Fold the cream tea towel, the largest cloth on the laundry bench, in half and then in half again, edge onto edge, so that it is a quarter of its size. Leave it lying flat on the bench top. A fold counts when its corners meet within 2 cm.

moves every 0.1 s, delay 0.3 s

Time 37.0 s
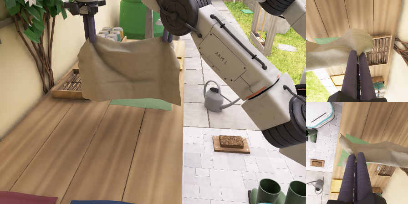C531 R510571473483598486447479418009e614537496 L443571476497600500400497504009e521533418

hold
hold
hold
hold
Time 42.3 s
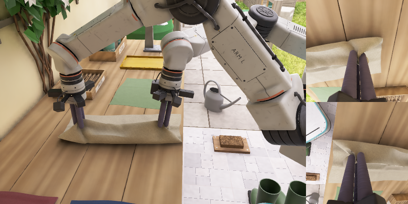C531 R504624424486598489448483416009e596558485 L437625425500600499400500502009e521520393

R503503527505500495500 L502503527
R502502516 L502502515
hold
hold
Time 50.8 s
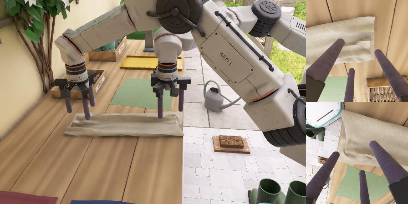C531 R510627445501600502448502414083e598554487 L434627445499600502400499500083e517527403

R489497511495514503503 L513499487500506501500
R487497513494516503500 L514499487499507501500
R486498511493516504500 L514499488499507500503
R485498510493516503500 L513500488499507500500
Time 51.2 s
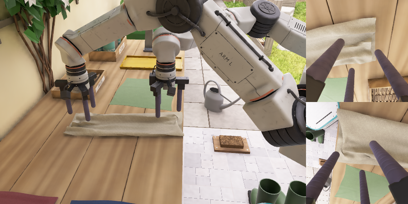C531 R507626448499600498440498420083e598556489 L436627442499600502400499505083e519524400

R486498509493516502500 L513500488499507500500
R487498506493516502500 L514499488499507500500
R488498506492516502500 L515499489500507500500
R488497505492516502503 L514499490500507499500
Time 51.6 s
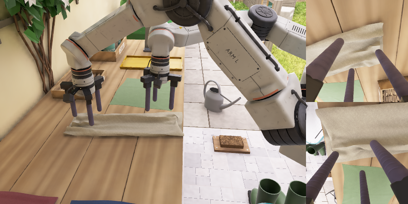C531 R500626453494599488422488439086e598561492 L442628437499600500401499516086e522520396

R487498504492516501500 L514500491499507499503
R487498503492516501500 L514500492499507500500
R488498502492516501500 L513500492499507500500
R489497501491515500500 L514499492499507500500e504497497
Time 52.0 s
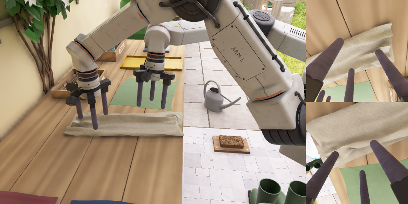C531 R494625455488597478410480462088e597565493 L447628433499600500404499526089e524517391

R489497500491515499500 L514499493499507500500e505496497
R489497499491515499500 L514500493499507500500e503497496
R489497497491515499503 L513500494500507500503e502497495
R490498496490515499500 L513500494500507500500
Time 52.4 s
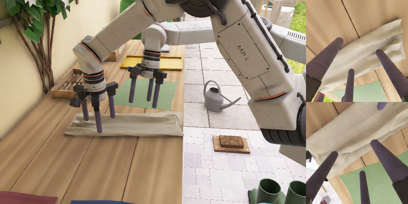C531 R488625456482594469403478488089e596570494 L453629429499600499407500537089e528514388

R491497496490515498504 L514499495499507500504
R492497496490514498500 L514499496499507499500
R492497494490514498500 L513499496499507499500
R492498493490514497500 L513500496499507500500
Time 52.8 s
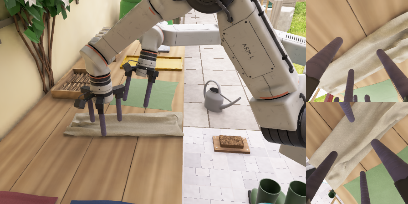C531 R483624454477589461403481514093e595574493 L458629427499600498412500547093e531511385

R492497492490514496500 L513500497500507500500
R492497491489514496500 L514499498500507500500
R491497488489513496503 L514499499499507500503
R491497487489513496500 L515500501499507500500
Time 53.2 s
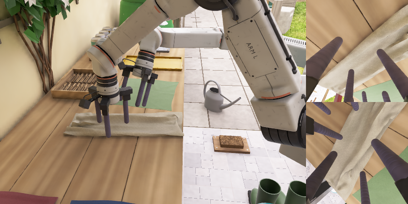C531 R478623451472584453408490537093e594578492 L464629425499600498418501557093e533509382

R492498488489512496500 L514500501500506499500
R496498493493507498500 L509499501500504499500
R500498497
hold
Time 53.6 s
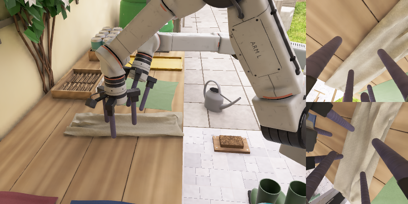C531 R474622446467577445417504555096e593582490 L469630425499600497424501565096e535508380

hold
hold
R502499500
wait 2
R516499508501501499500 L488497500500500497500
R530499516502501498500 L475495501500500494500
R535499517503501498500 L472496510500500493500
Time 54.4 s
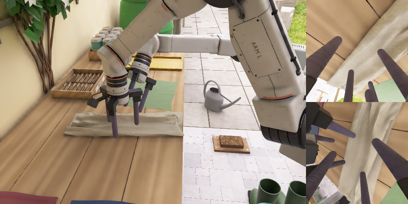C531 R473622446467576444418505556096e592582490 L470630425500600497425502566096e535508380

R536500510503500498500 L473496521499500492500
R535500504503500497500 L474496527500500492500
R533500500502500497500 L475497530500500493500
R531501497502500497500 L476498527500500494500
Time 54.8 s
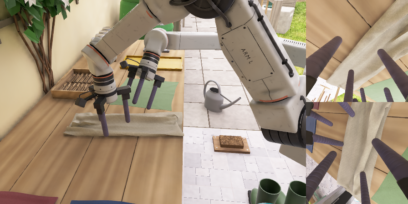C531 R485622451467578447419505558096e603581507 L459628429509600497425509566096e522517383

R529502498503500497500e515492513 L478499524501500494500
R528503499 L479501521501500494500
R526505499502500498500 L480503517500500495500
R523507500502501498500 L482504514500500496500
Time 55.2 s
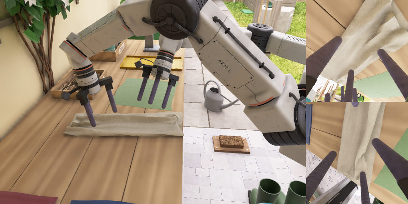C531 R498623451470581451420506559096e612578515 L448628441521598496427518566096e511531394

R517504500 L488502509501500497500
R508501499
R503499499500499499500
L502499499
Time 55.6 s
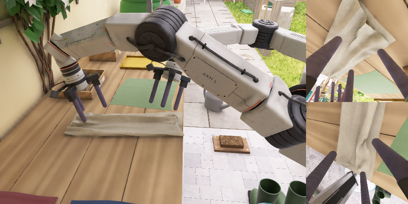C531 R508626451471584453420506560096e618578520 L439629448529596496429524566096e503546402

hold
hold
hold
hold
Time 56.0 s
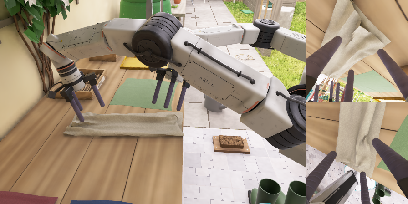C531 R509626451472584453420507560096e617577520 L438629449529596496429524566096e503546402

L503498499
hold
hold
R500505499 L502505499
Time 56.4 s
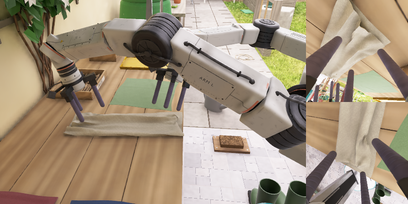C531 R509626451472584453420507560096e617577520 L438630449529596496429524566096e503546401

R500511498 L502511499
R500512499 L501511499
R501509500 L501508499
hold
